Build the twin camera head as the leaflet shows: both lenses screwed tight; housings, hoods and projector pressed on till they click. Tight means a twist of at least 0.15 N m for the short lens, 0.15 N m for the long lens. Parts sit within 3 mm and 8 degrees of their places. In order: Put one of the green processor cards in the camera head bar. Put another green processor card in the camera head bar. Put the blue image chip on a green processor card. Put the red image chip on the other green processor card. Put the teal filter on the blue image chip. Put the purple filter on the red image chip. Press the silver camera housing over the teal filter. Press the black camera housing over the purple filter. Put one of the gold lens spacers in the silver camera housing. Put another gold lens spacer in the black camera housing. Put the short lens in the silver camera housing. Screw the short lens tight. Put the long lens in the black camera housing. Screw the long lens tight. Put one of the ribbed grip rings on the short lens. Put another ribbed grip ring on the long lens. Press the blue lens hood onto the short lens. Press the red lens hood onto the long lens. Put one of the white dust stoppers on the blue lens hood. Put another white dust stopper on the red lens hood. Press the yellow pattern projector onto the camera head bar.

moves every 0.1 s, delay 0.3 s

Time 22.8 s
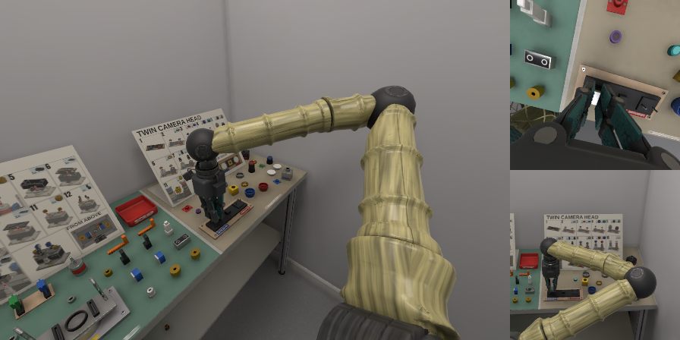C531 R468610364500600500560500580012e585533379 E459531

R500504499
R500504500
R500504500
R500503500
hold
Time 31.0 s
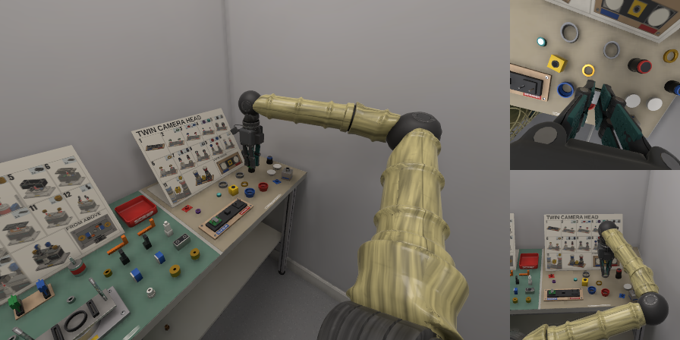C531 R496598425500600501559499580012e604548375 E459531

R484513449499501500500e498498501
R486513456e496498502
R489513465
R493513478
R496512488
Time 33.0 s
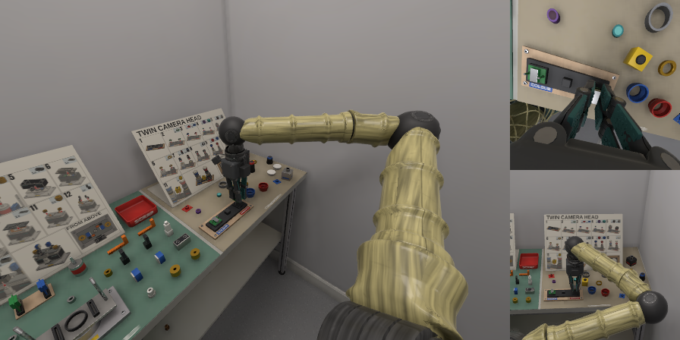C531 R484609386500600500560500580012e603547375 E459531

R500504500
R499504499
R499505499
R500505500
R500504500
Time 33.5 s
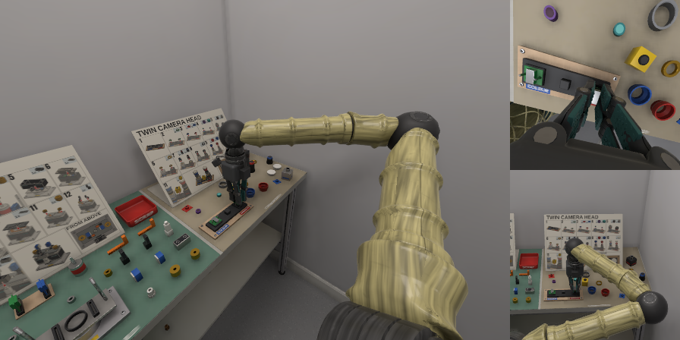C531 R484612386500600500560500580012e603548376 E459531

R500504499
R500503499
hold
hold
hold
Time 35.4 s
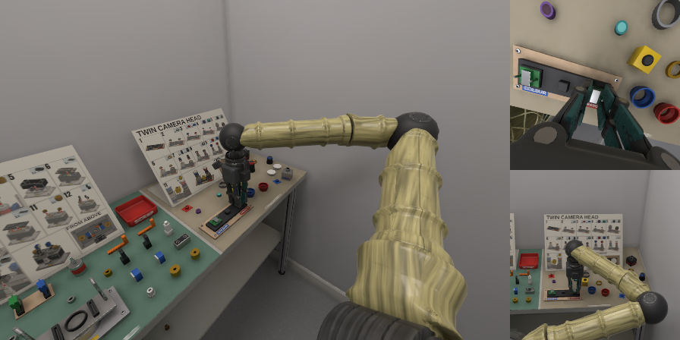C531 R484613386500600500560500580020e603548376 E459531

R515481518500494500500
R525492530500490500500
R531497539500487500500
R533499542500486499500
R533501543500486499500
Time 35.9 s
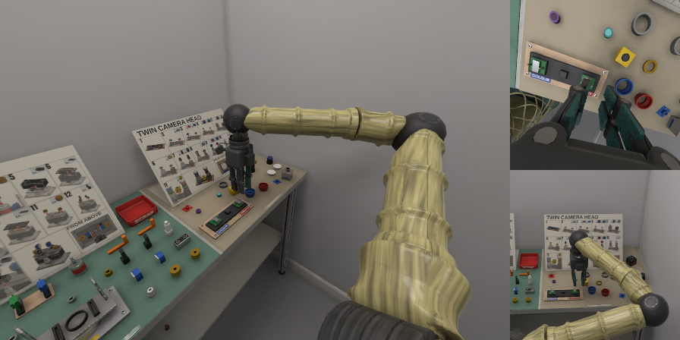C531 R487601390500600500556500583026e606548374 E459531

R534504543500486499500
R535506543501486500500
R533508541501486500500
R531511538501488499500
R523513530501490499500
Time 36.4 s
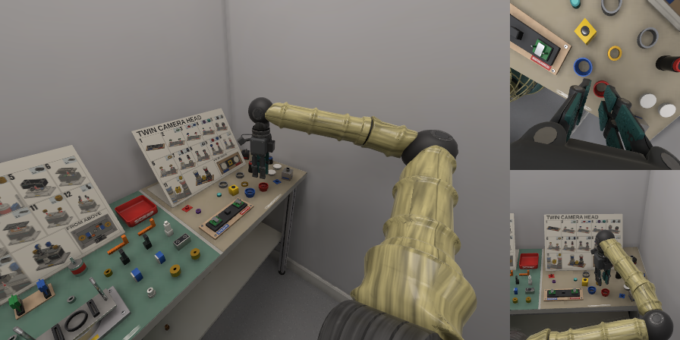C531 R506602415500600499531501595025e615558370 E459531

R514513518501492499500
R507510509
hold
R500500500501499500500
R498499499
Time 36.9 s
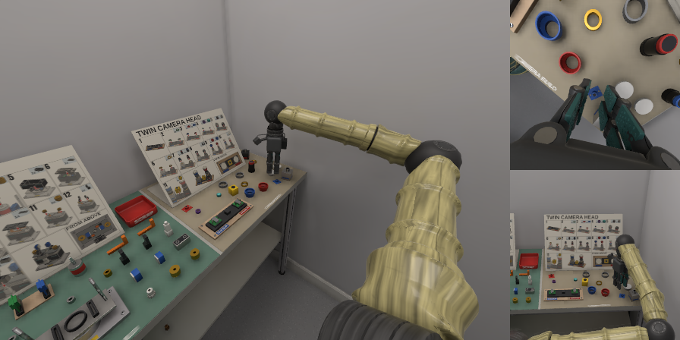C531 R518608430500600500513500599025e619565368 E459531

R498499499500500500500
hold
hold
hold
hold
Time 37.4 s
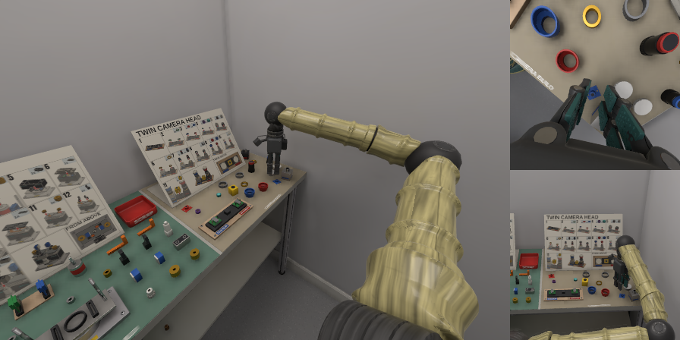C531 R519608431500600500512500599025e619565368 E459531

hold
R499505499
R499511499
R500517499
R500520499e502510500
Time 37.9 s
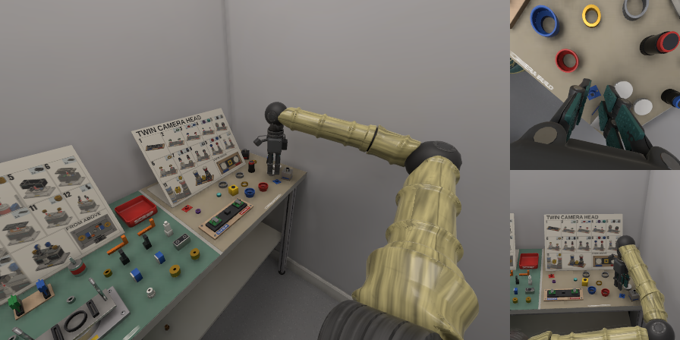C531 R519609431500600500512500599025e620565368 E459531

R500519499
R500514500
R500507500
R499504499
hold
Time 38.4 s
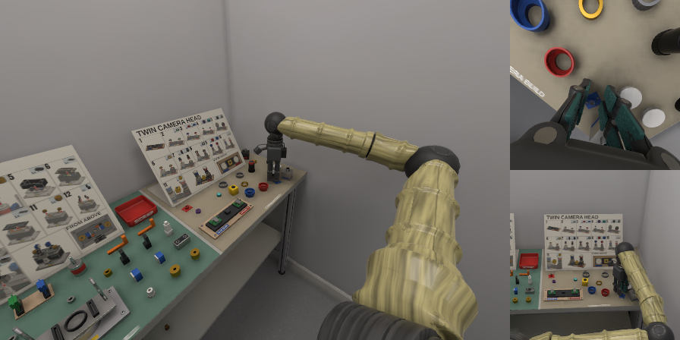C531 R519618431500600500512500599025e620569368 E459531

hold
R500499499500500500481
hold
hold
hold
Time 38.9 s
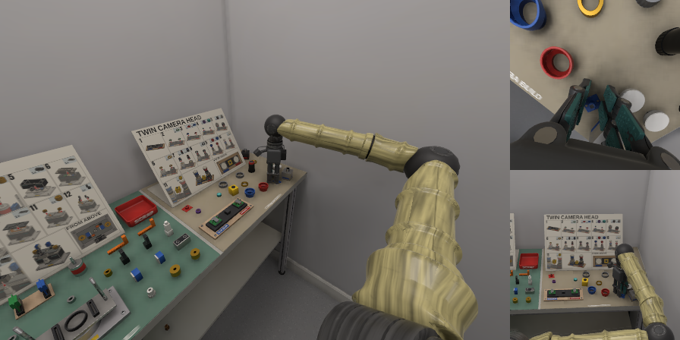C531 R519620431500600500512500599025e621569368 E459531

R499498499
R499491499500502500500
R497483496500504500500
R489478487500510500500
R480477477500515499500
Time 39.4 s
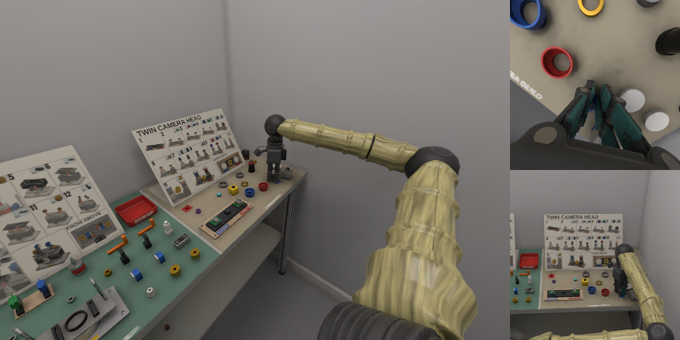C531 R519619431500600500512500599012e621569368 E459531

R474480471500517499500
R472484468500518500500
R472487466500519500500
R471489466500518500500
R471491467500518500500
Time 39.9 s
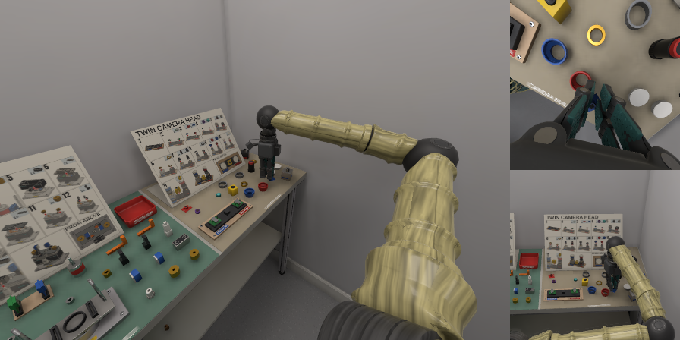C531 R510609420500600500535500594012e617564369 E459531

R472493467499519501500e486484506
R472494467499519501500e485484506
R470495466500518500500e482481507
R470495465500518500500
R470496465500518501500
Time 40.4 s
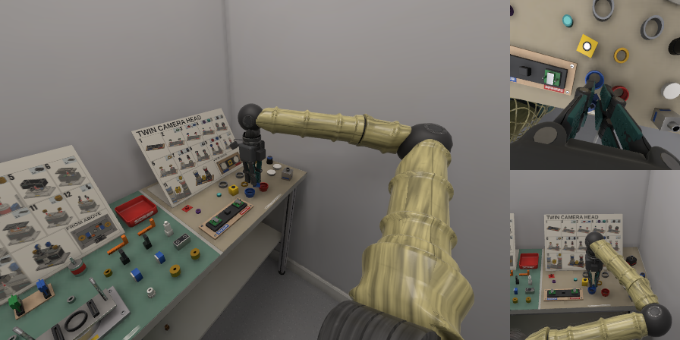C531 R495604403500600500565499576012e611554372 E459531

R471498466500519501500
R470500466499519501500
R470501466499518501500e472479506
R471503467500518500500
R475507471500516500500
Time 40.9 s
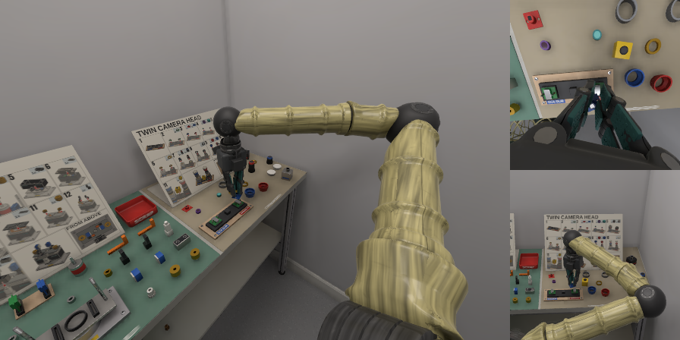C531 R480602384501600501587499549012e600542375 E459531

R479510476499514501500
R487512485499510501500
R494511494500505501500
R498507498500502501500
hold
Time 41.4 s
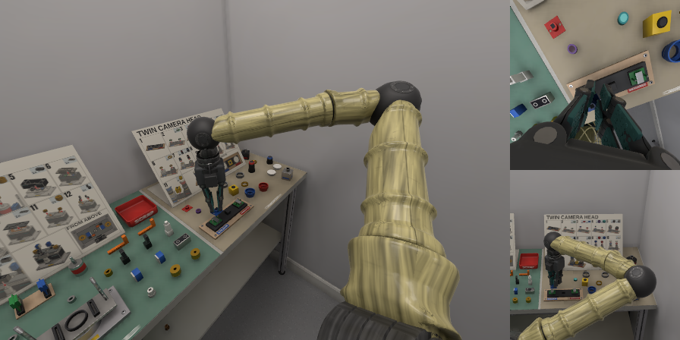C531 R467605369501600500598499522012e586530378 E459531

hold
hold
R500500500
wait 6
R500500500
hold
hold
hold
R500501499
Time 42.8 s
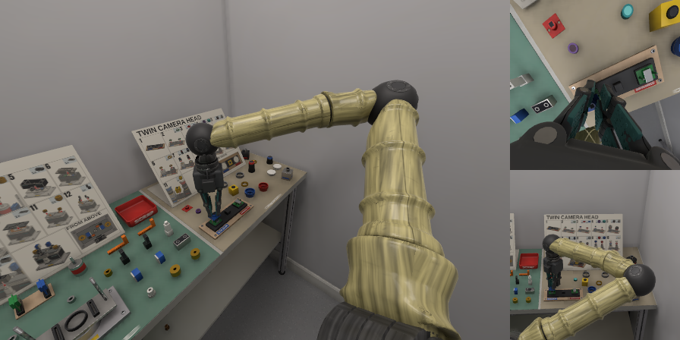C531 R467608369500600500598500519012e584530378 E459531

R500502499
R500504500e500504502
R500505500e500505502
R500506500e499502501
R500505500e499502501
R499498499
hold
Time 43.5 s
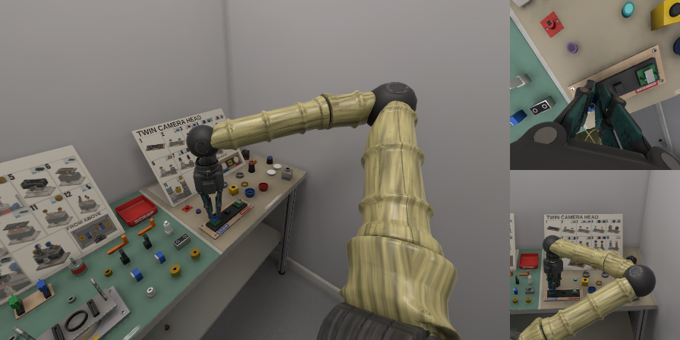C531 R467610368500600500598500519012e584531379 E459531

hold
hold
R500499500
hold
hold
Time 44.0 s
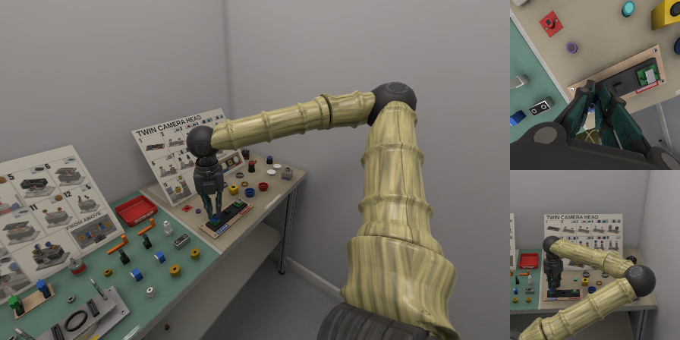C531 R467610368500600500598500519012e584531379 E459531

R499501499
hold
R499502499
R499503500
R500503500
R500502499
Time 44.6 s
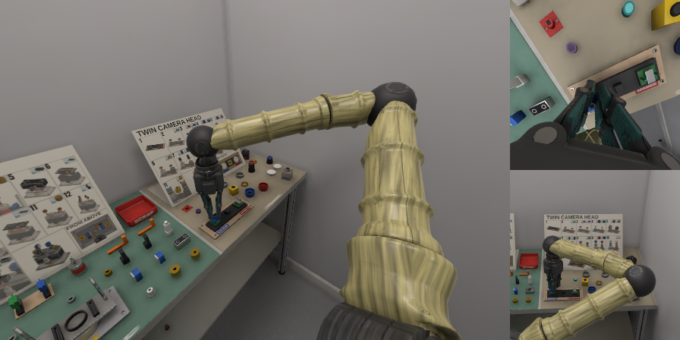C531 R467610368500600500598500519012e584531379 E459531

hold
hold
R500500500
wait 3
R499500499500500500536
hold
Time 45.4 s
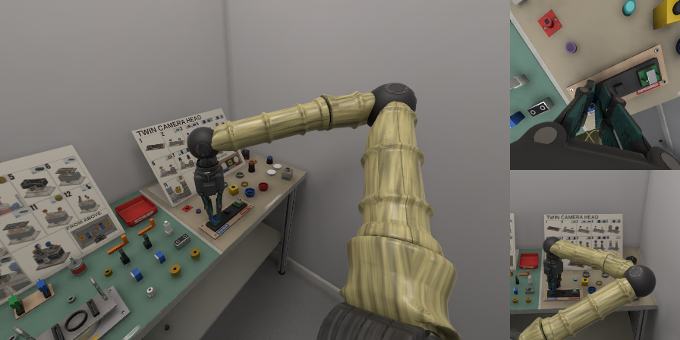C531 R467611369500600500598500519012e584531379 E459531

R500500500
hold
R500497500
R500491499500502500500
R498487500500505500477
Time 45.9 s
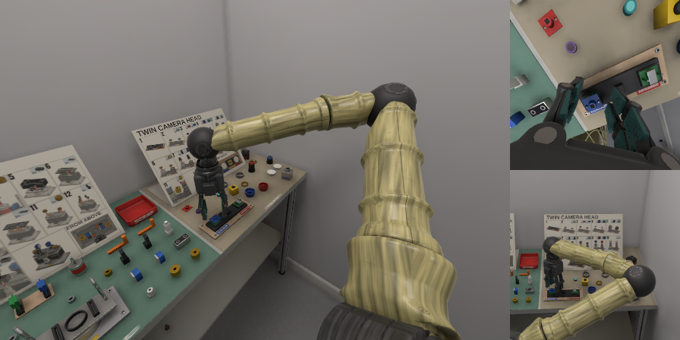C531 R467611368500600500598500519049e584531379 E459531

R490487506500510500500
R482491512500515499500
R477495517501517499500e476488503
R476499518501518500500
R476501518500519501500
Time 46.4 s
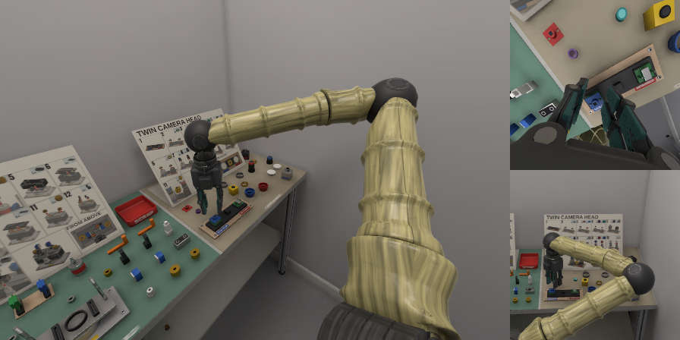C531 R464606370500600500600500508026e583528378 E459531

R475502518500519500500
R475503518501518500500e473492504
R475505518501518500500e474496505
R476507518501519501500
R478509516501517501500
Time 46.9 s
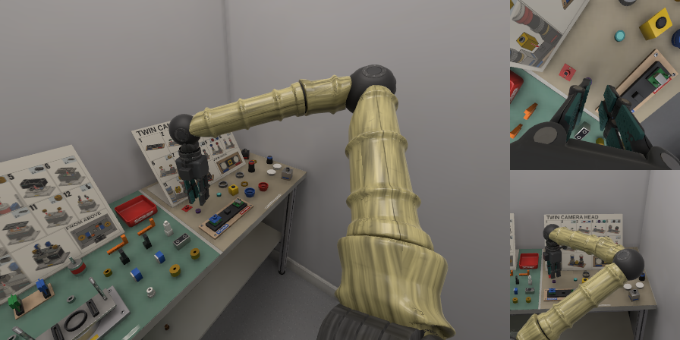C531 R451606380501600499596499474026e569522379 E459531

R483509512501514501500
R489508508500510501500
R495504504500505500500
hold
R500499499
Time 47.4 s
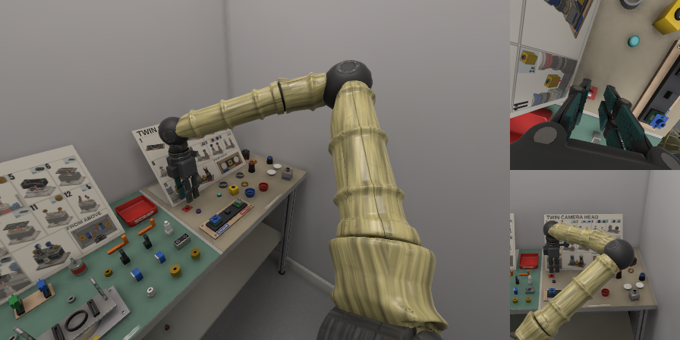C531 R440610389500600500584500446026e555519381 E459531

hold
hold
hold
hold
R501508500e501506503
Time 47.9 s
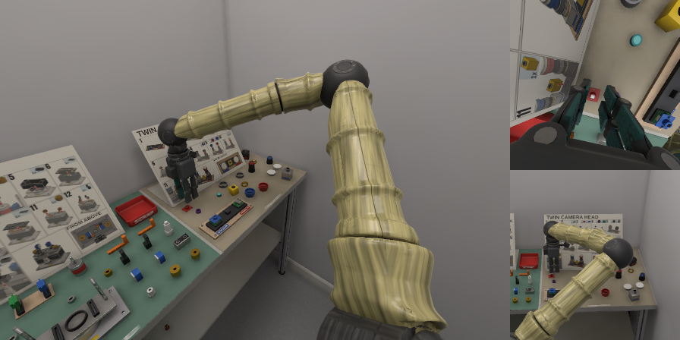C531 R439611389500600500583499444026e553519381 E459531

R501516501
R501519501
R500517500
R500511499
R500505500
R500501500
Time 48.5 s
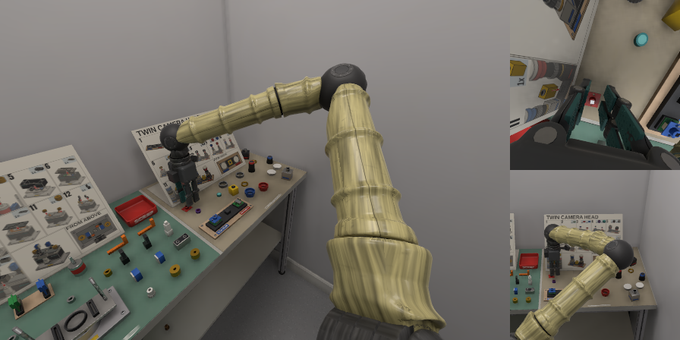C531 R440616389500600500583499444026e553521382 E459531

hold
R500499499500500500481
hold
R500500500
hold
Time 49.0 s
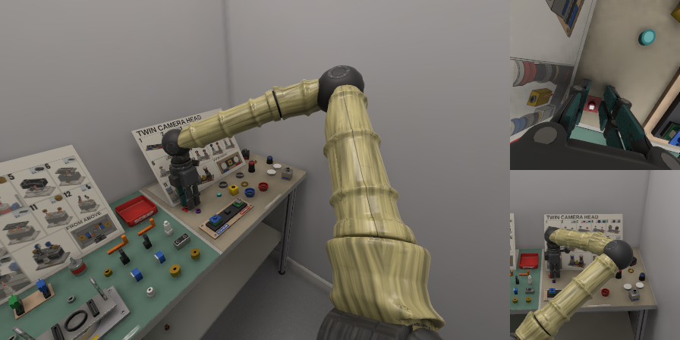C531 R440620390500600500583499444025e552522382 E459531

R500498500
R500492500e504500500
R503484499e508498498
R515477499500501500500e520495494
R528474499500503500500e534496492
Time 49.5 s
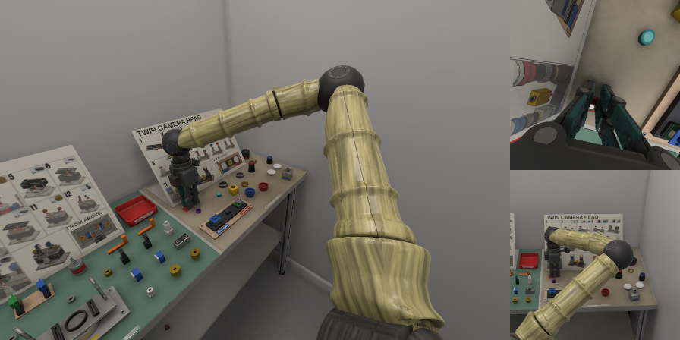C531 R440619390500600500583499444012e552522382 E459531

R540476499500503500500e546502491
R547482500500503499500e551507490
R551488500500503499500e554513489
R552492500500503499500e554517489
R551496499499503499500e552522489
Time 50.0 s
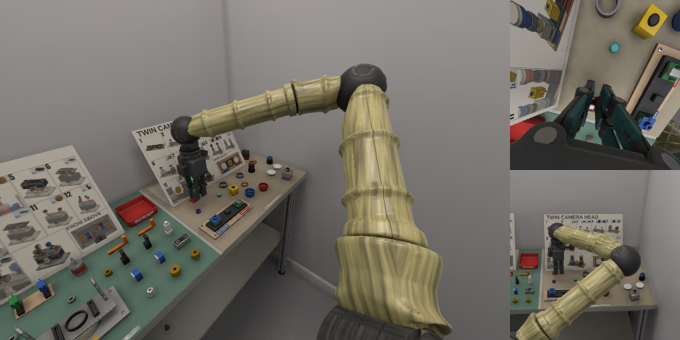C531 R451609390499600500581501441012e567521380 E459531

R548499499499503499500e548526489
R541502500500503499500e540526490
R533505500e530524492
R520508500500501498500e518517496
R510509499
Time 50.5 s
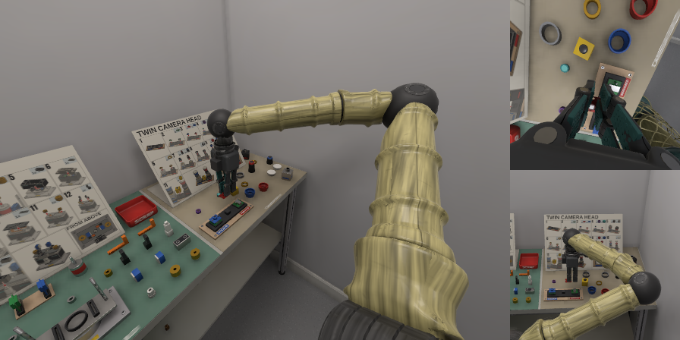C531 R478605390499600500578501437012e596532374 E459531

R503506500500501499500
hold
hold
hold
hold
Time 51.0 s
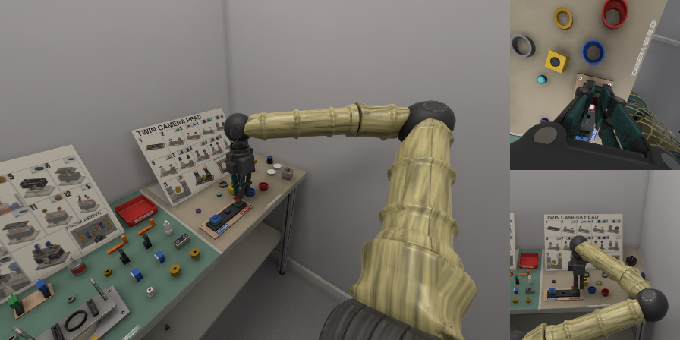C531 R488608390500600500576500435012e605540371 E459531

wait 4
R499500499
R498502498502500502500
R498503498
R499504498501500501500
R500505499
R500506500
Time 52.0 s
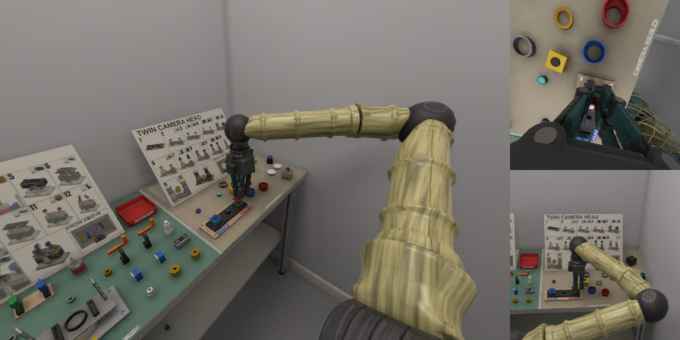C531 R487608390499600501576501435012e606541371 E459531

R500505500
hold
R499498499
hold
hold
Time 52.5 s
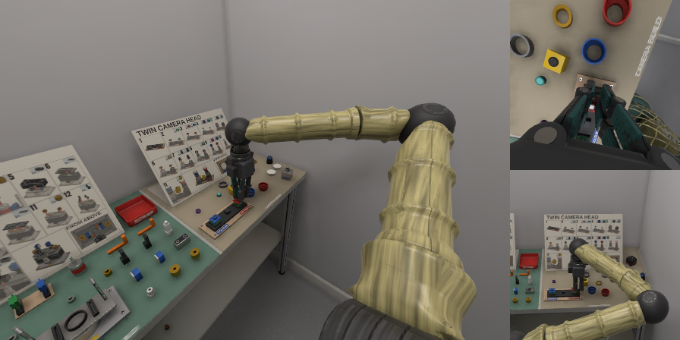C531 R487611389498600502576503435012e606542372 E459531

hold
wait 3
R500501499
R500502499
R500504499
R500505499
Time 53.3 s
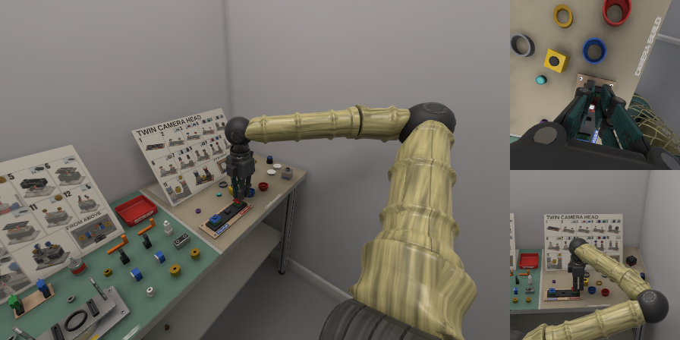C531 R487610389498600502576503435012e606541371 E459531

hold
hold
R499500500
hold
hold
R500500499
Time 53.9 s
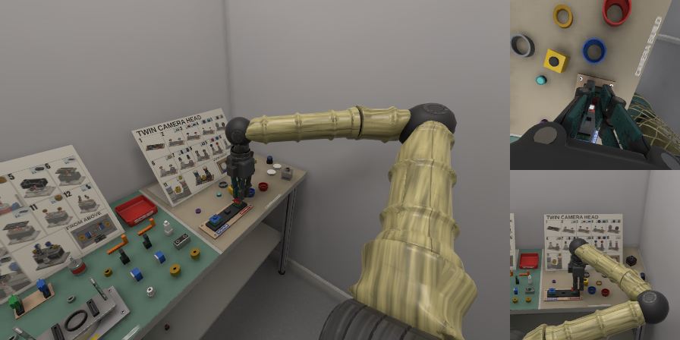C531 R487610389498600502576503435012e606542371 E459531

hold
hold
R499497499
R499494499
hold
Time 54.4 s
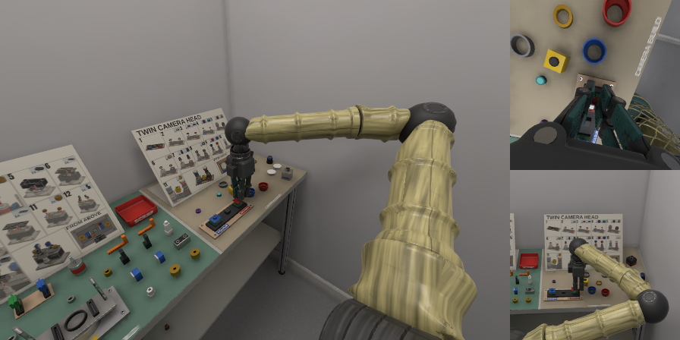C531 R487610389498600502576503435012e606541371 E459531

R500498499
hold
hold
hold
hold
hold
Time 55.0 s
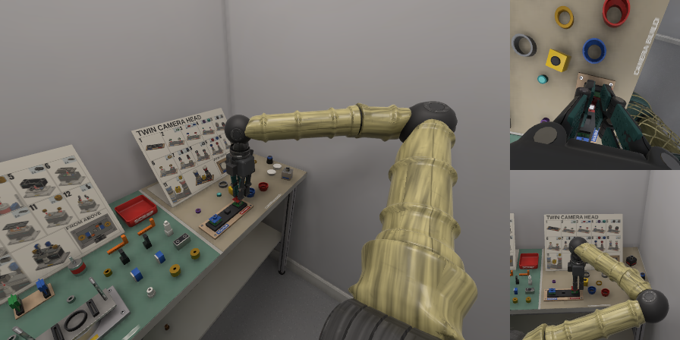C531 R487608389498600502576503435012e606541371 E459531

R500500500501500501500
hold
R500501499501500502500
R500502499501500501500
R500503499
R500503500
R500503500
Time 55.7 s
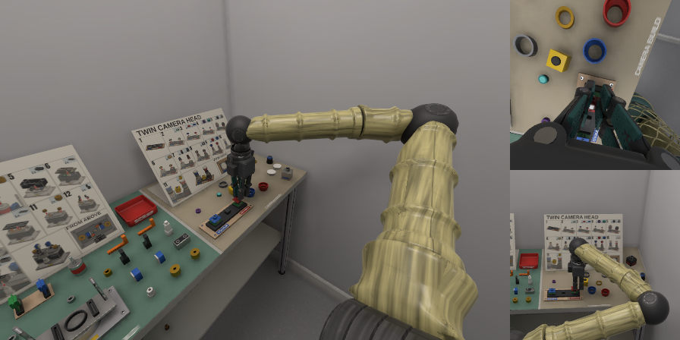C531 R487609389496600503576505435012e607542371 E459531

R500502499
R499503499
R499504499
R499500499
hold
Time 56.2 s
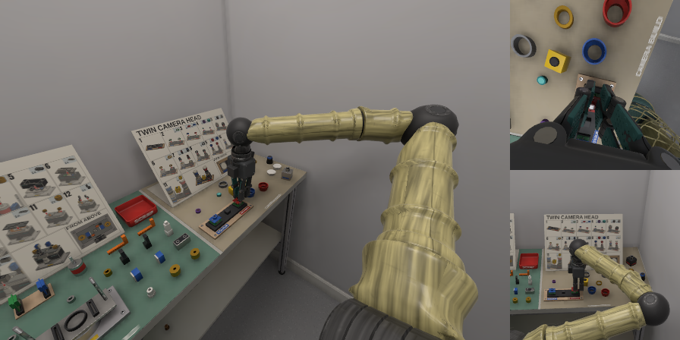C531 R487610389496600503576505435012e608542371 E459531

R500497499
hold
hold
hold
hold
hold
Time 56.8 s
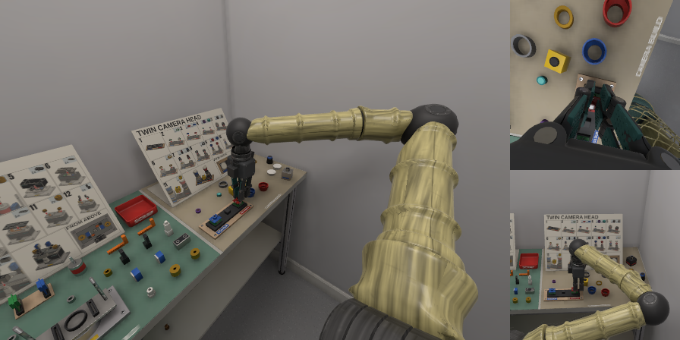C531 R487610389496600503576505435012e607542371 E459531

R499500499
R499502499
hold
R500501499
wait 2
R499500499500500500536
hold
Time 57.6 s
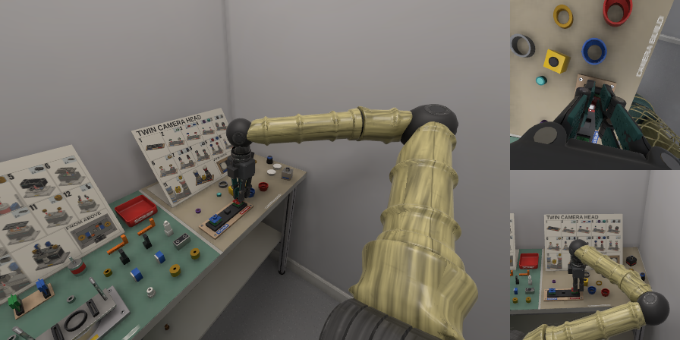C531 R487611389496600503576505435012e607542371 E459531

hold
R500500500
hold
hold
R499498499
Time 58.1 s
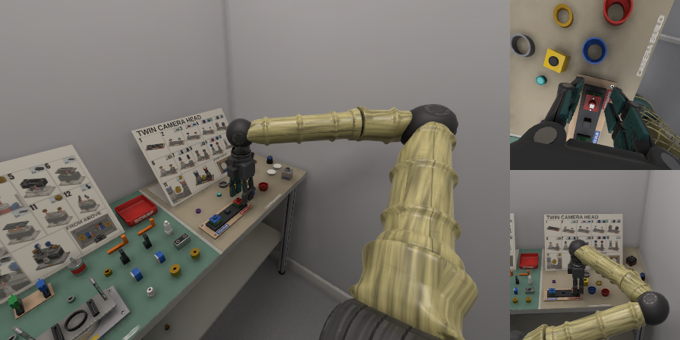C531 R487611389496600503576505435049e607542371 E459531

R499491500500498500500
R496485502500495500482
R489485506500490499500
R482488510500485499500
R478492512499482499500
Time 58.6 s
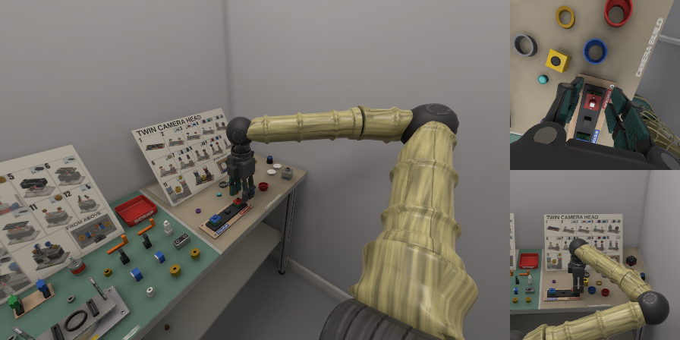C531 R487610389496600503577505436049e607542371 E459531

R479494513499482499500
R478496514500482499500e475489509
R478498513500482499500e475492509
R478500513500482499500e475492509
R478502513500483499500e475493509
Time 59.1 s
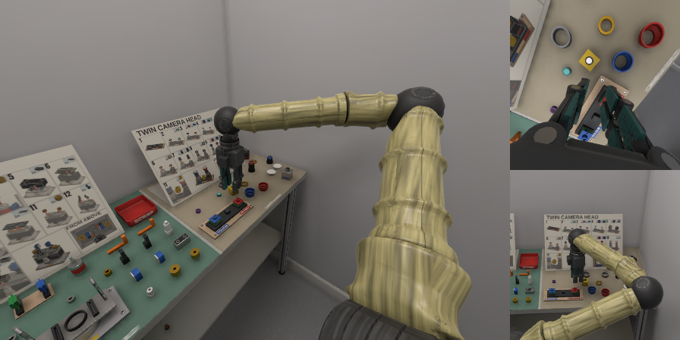C531 R477604395498600501592503462031e597533373 E459531

R479505513499483500500
R481510512499483500500
R487512508500485500500
R492512504501489499500
R497507501501494500500
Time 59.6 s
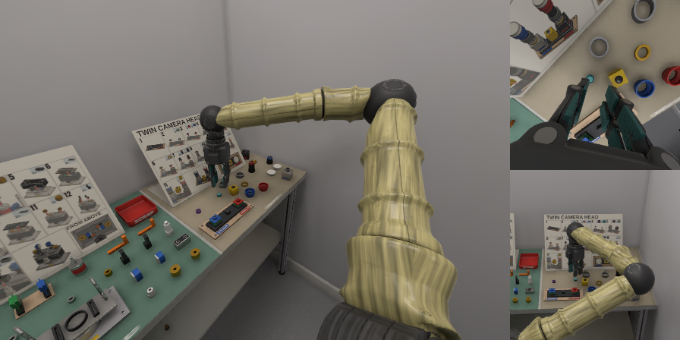C531 R466605403499600500600501494031e583529378 E459531

hold
hold
R500499500500500500500
hold
hold
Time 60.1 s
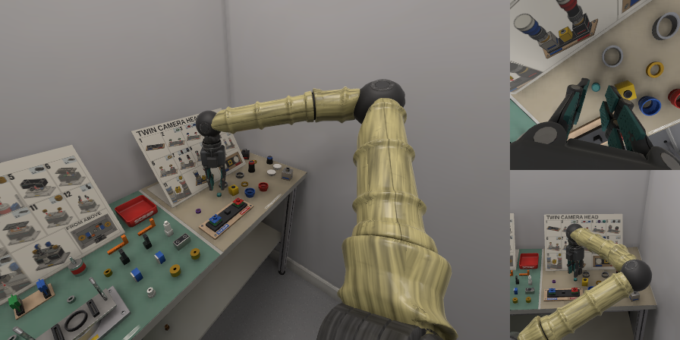C531 R463610405500600500600500508031e578529380 E459531

R500500499
R500505500
R501510500
R501516501e500508503
R500519501e499509504
R500518500e498507504
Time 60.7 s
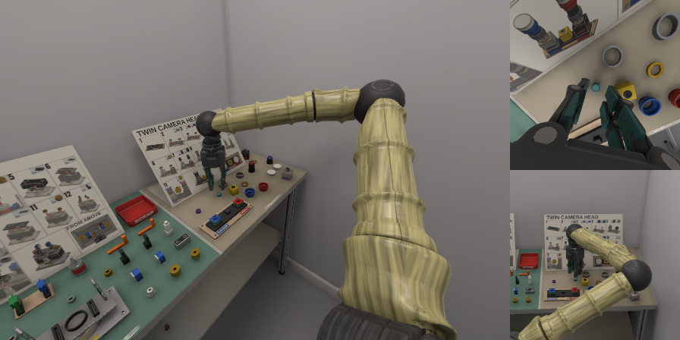C531 R463610405500600500600500508031e578530380 E459531

R500513499
R500507499
R500504499
hold
hold
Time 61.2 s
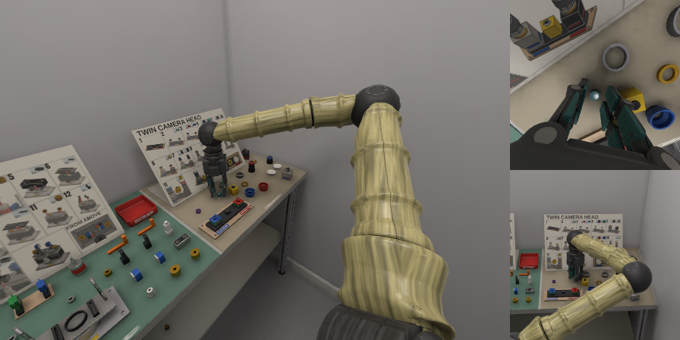C531 R463619405500600500600500508031e577533382 E459531

R499499500500500500479
hold
hold
R500500499
R500499499
